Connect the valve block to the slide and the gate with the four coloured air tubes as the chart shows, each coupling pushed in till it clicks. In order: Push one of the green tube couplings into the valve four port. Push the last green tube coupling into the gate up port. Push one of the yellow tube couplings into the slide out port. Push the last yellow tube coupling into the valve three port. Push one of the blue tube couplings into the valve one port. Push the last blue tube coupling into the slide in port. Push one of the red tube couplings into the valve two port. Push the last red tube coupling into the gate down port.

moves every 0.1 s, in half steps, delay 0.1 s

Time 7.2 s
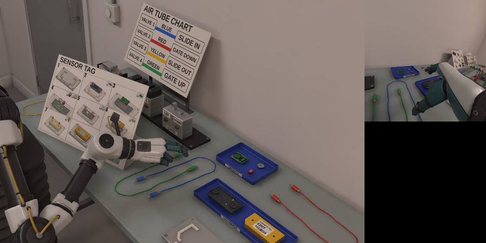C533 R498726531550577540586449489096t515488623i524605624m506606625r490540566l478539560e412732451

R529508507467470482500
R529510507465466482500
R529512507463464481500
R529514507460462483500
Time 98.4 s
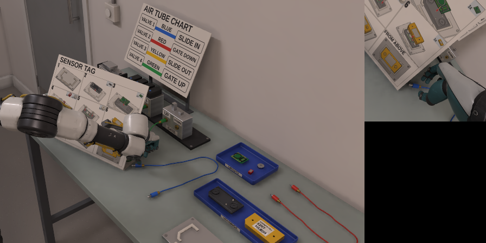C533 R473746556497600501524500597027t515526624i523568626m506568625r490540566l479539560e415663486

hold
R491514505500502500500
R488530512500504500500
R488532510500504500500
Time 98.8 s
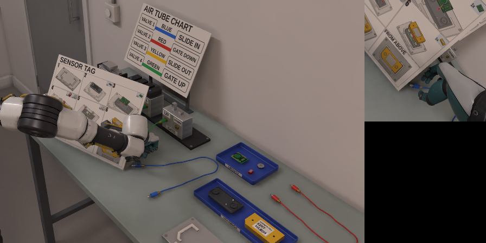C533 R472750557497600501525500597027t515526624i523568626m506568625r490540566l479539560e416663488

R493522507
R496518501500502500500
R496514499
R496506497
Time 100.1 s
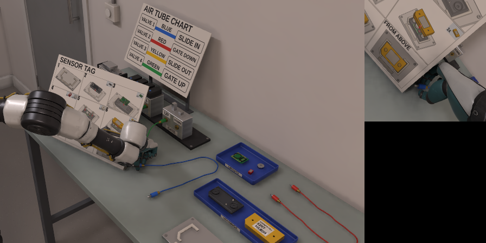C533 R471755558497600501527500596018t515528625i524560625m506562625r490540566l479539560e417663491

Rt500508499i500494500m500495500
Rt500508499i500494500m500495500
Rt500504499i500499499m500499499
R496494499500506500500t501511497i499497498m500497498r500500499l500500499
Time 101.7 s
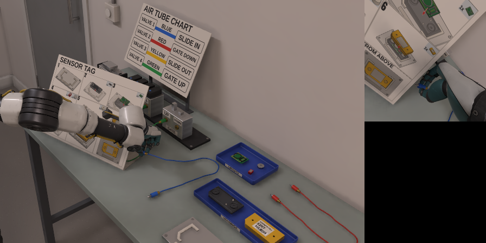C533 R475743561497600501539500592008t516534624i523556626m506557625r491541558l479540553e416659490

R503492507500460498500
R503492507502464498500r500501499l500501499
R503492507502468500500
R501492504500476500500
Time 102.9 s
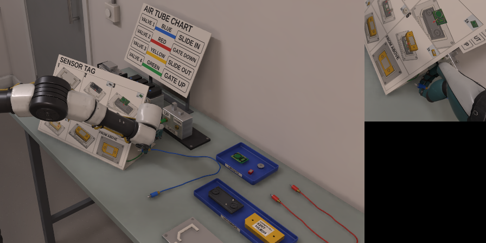C533 R476742564497600500502500600008t515534625i523556626m506557625r490542556l478542551e418659503

R486496502t500518493i498488495r500501500 B504496498
R483496503500498500500 B504495498
R479496505 B505494497
R475496504 B506493497
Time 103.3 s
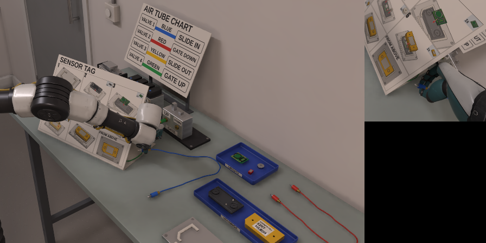C533 R476742564497600500502500600008t515533624i524555625m506557625r490543556l478542551e420659501

R472494507500498500500 B507492496
R470496509 B507491496
R468496507500498500500 B508490496
R466496506 B509489495
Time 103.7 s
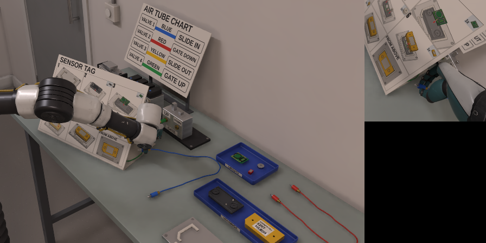C533 R476742564497600500502500600008t515533624i524555625m506557625r490543556l478542551e424657496

R464494508500498500500 B510488495
R461496512 B510488495
R461496512500498500500 B510488495
R460496509500496500500 B510488494
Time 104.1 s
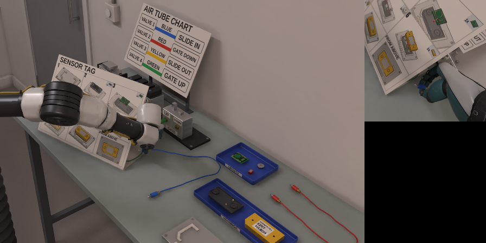C533 R476742564497600500503500600008t515533624i524555625m506557625r490543556l478542551e429657491

R458494509 B510487494
R458496511 B511487494
R460496511502498500500 B511487494
R460496511 B511487494
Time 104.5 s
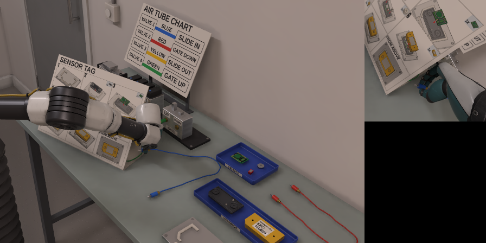C533 R476742564497600500503500600008t515533624i524555625m506557625r490543556l478542551e433657487

R458496511500496500500 B511487495
R458494509 B511487495
R462496510 B510488495
R464496510500498500500 B509488494
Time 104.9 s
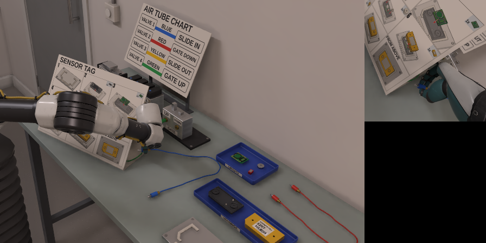C533 R476742564497600500502500600008t515533624i524555625m506557625r490543556l478542551e439657483

R464496508 B509489495
R466494506500498500500 B509489495
R468494509500498500500 B508490496
R470496509 B507491496
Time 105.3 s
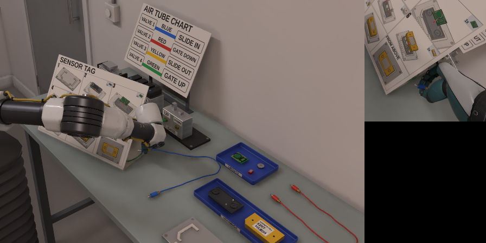C533 R476742564497600500503500600007t515533624i524555625m506557625r490543556l478542551e444657480

R473496505500498500500 B507492496
R475496504 B506493497
R479496505 B505494498
R483496505 B504495498
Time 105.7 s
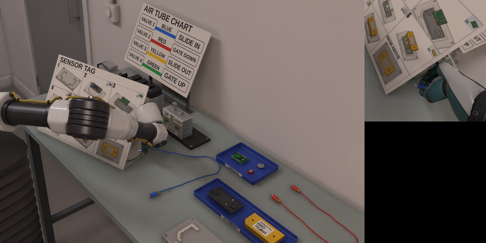C533 R476742564497600500502500600007t515533624i524555625m506557625r490543556l478542551e447657477

R487496504 B503496498
R489496502500498500500t502518494m500491495 B502497499
hold
R494496499
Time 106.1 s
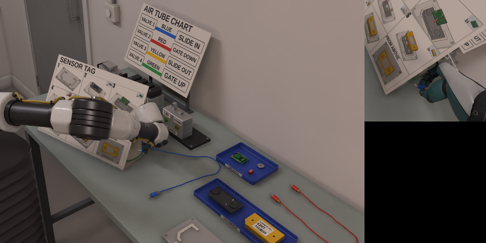C533 R476742564497600500502500600007t515533624i524555625m506557625r490543556l478542551e450657477

hold
hold
hold
R500496502500486500500
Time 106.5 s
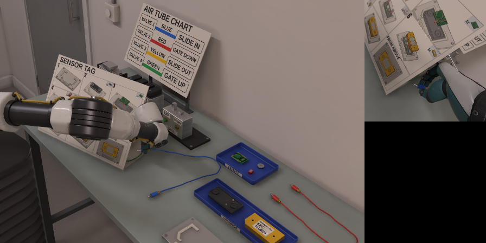C533 R476742564497600500502500600008t515533624i524555625m506557625r490543556l478542551e449657477

R501494506500474500500
R505492509500464500500
R506492511500462500500
R506492511500460498500
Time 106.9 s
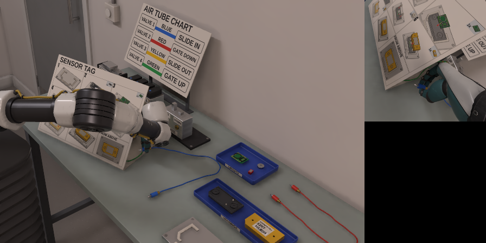C533 R477741565497600499483500598007t515533624i524555625m506557625r490543556l478542551e451654482

R505492509500460498500
R505492509502460500500
R505494509500460500500
R505494509500460500500
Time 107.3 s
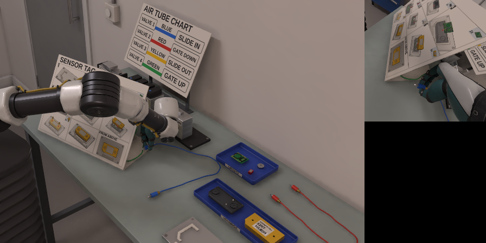C533 R478741567497600499456500590007t515533624i524555625m506556625r490543556l478542551e453650494

R503492509500460500500
R503492509500460500500
R505492509500460498500
R505492509500460500500
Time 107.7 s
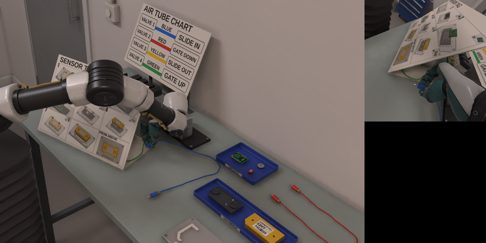C533 R480740569498600498429500571007t515533624i524555625m506556625r490543556l478542551e454648509

R503492509500462500500
R503494509500466500500
R503494507500470500500
R499494504498482500500
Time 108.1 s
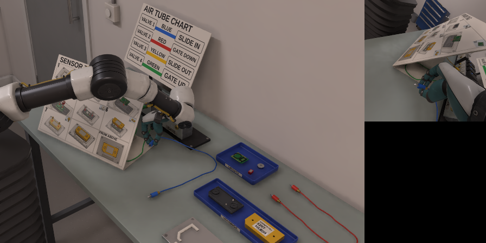C533 R481739571498600498415499553007t515533624i524555625m506556625r490543556l478542551e454650517

hold
hold
R498496498500500500500
hold
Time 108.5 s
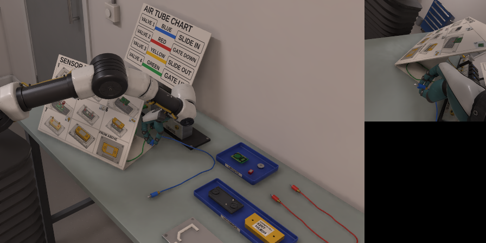C533 R481739571498600497413500549007t515533624i524555625m506556625r490543556l478542551e454650520

hold
hold
R497496495
R496496485 B502500503
R496496473500502498500 B505501507
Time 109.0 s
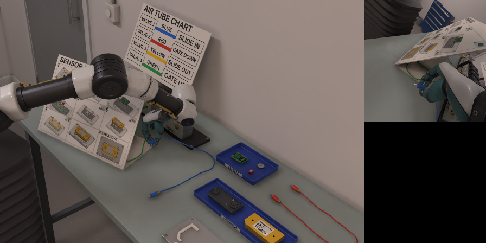C533 R482739571498600497413500548007t515533624i524555625m506556625r490543556l478542551e454651520

R496496463500506498500 B508502512
R496498453500506500500 B510503515
R496496442500508500500 B512504518
R493496434500508500500 B513504519
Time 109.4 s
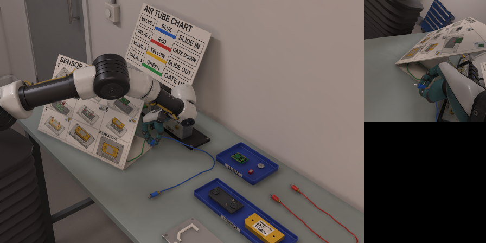C533 R482739571499600498412500548007t515533624i524555625m506556625r490543556l478542551e457650517

R492496428500508500500 B514504521
R492496426500508500500 B514504522
R494496426500508500500 B514504521
R493496432498508502500 B513504520
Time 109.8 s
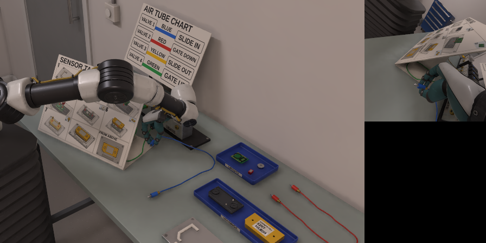C533 R482739571499600498412500548007t515533624i524555625m506556625r490543556l478542551e460652513

R494496438498508502500 B512503518
R495496448498506500500 B510503516
R495496457500506500500 B508502513
R495496469 B506502509
